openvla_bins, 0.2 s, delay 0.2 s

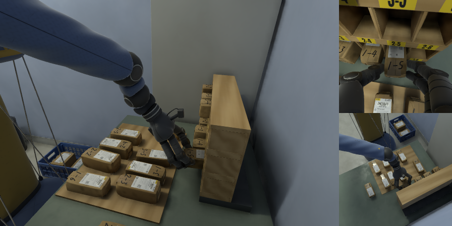R 61 140 623, 60 74 32, -15 49 -86, 51, tips 0 -37 176, 15 36 178, -15 37 178. Base. Camera 503, 2 -88 -47

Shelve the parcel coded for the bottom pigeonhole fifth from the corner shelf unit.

131 130 128 128 128 128 62 128 128 128 128 128 128 128 128 128 128 128 128
